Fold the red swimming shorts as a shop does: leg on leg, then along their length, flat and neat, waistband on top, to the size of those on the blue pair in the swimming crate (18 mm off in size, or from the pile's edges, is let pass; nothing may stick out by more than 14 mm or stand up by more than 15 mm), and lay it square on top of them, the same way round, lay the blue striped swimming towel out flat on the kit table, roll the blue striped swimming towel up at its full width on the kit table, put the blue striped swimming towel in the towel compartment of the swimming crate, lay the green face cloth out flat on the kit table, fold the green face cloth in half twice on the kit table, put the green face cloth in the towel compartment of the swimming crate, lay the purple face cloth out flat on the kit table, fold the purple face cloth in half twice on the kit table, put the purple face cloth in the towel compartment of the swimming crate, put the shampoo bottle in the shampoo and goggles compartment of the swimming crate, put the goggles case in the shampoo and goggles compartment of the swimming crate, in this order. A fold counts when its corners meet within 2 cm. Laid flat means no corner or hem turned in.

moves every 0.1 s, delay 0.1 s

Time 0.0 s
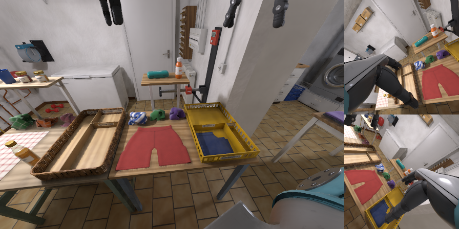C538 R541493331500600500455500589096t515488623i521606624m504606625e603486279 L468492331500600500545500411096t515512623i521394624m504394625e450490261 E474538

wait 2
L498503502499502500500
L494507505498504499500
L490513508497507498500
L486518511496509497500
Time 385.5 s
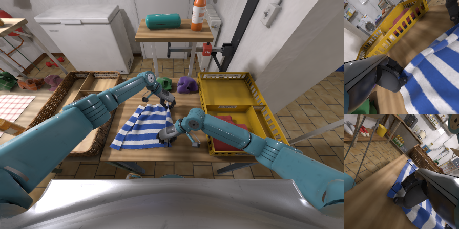C557 R492636302494600500400494496016t515532624i521562625m504564624e583591274 L490636355493600500400493499002t519456620i522437625m505440624e435568300 E500557

Rt503523490i499486494m500492497 L499502500t498500501i499509498
Rt502516494i500488496m500496499 Lt498502502i500507499m500502500
Rt502512496i501490497 Lt498503502i500505499m500501500
Rt502507498i500493498m500498500 Lt498502501i500503499
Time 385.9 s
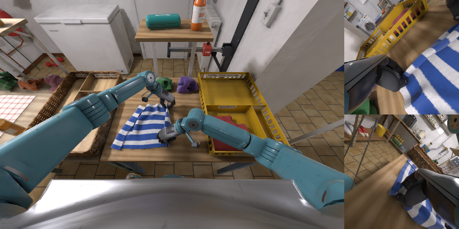C557 R492636302493600500400493496005t515540621i521559624m504560624e583591274 L490636355492600500400492499005t517460622i521440625m504440625e435568300 E500557

Rt501504499i499495499 Lt499502501i500501500
Rt500502500i499496499m500499500
Rt500500501i500497500m500500501 Lt499502500
Rt500499501i500498500 Lt499502500
Ri500499500 Li500499500
Rt500502500i500498500m500499500 Lt499500500i500501500
Rt501507498i500495499m500498499 Lt500495499i500504499m500502500
Rt501513496i500491497m500496498 Lt501490497i500507498m500504499
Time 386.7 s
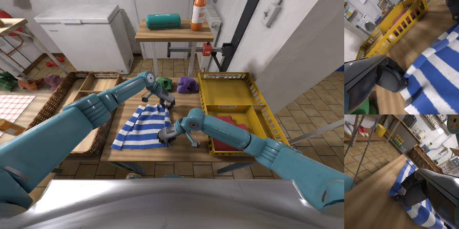C557 R492636302493600500400493496009t515536624i521559625m504560625e583591274 L490637355492600500400492499008t516464623i521441625m504440625e435568299 E500557

Rt501513495m500495498 Lt501488496i499508497
Ri500491497 Lt501488496
Rt501512496
Lm500503498
hold
Ri499491497 Lm500504499
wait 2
Li500508497
L499501501
hold
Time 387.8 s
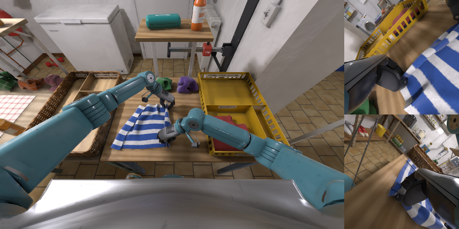C557 R492636302493600500400493496005t515538623i521558625m504558624e583591274 L490637355492600500400492500003t515461623i521443624m504442625e435568299 E500557

hold
L500501500
hold
R500498499500501499500 L500498500500500499500
R499493499500502497500 L500493501500500495500
R498488499500502496500 L500487501500500492500
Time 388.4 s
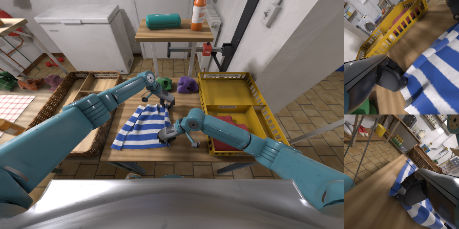C557 R492636302494600500400494497005t515538623i521558625m504558624e583591274 L490636355493600500400493500003t516461623i521443624m504442625e435568299 E500557

R498484498500502495500t501513496 L500484501500500491500
R499482498 L501482501500500492500
R500480498500501500500 L501480500499500494500e488495501
R501477498500500502500m500496499 L502477500499500495500
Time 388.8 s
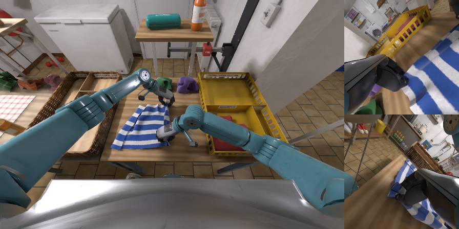C557 R491630301500600500400500500005t515538624i521558625m504558625e581590277 L491630356504600501400504500003t516461623i521443624m504442625e430568299 E500557

R503475498500500503500 L502475500500500495500t501489496
R503473498499500503500i499490497m500495498 L502472499500500495500
R503471498500500503500t502513495 L502470499500500496500
R504469497500500503500 L502469499500500496500
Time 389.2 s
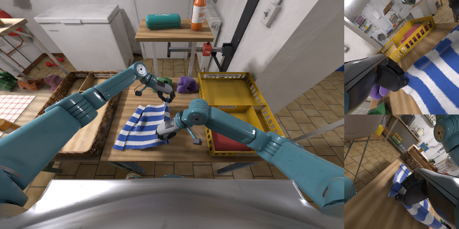C557 R492619300496600500400496500005t515538624i521558625m504558625e583588278 L492619355512599500401512500003t516461623i521443624m504442625e425566299 E500557

R505468497500500503500t502514495 L503468499500500495500
R505467498499500503500 L503467499500500495500
R505467498 L503466499500500496500
R506467498500499502500 L504465499500500496500e493487504
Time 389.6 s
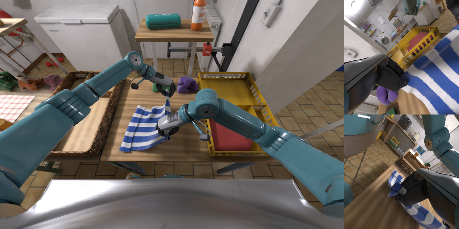C557 R494606300491600500400491500005t515538624i521558625m504558625e586584281 L493606354518598500402518500003t516460623i521443624m504442625e421563299 E500557

R507466497500500503500 L505465499500500496500
R508465497500500503500 L507465499500500496500
R509464498500500502500 L509464499499500496500
R511463498500500502500 L510462500499499496500
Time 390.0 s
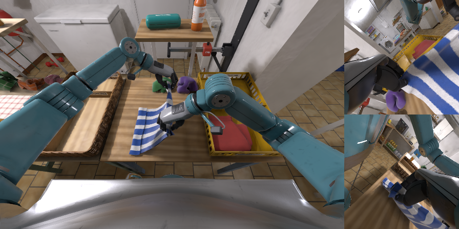C557 R497591299488599500401488500005t515538624i521558625m504558625e588579285 L495592354523597500403523500003t516460623i521443624m504442625e418559301 E500557

R513462498500500502500 L512461499500500496500
R514460497500500502500 L513460499500500496500
R515459497499500502500 L515459499500500496500e506482507
R516459498499500503500 L516458499500500496500e507480507
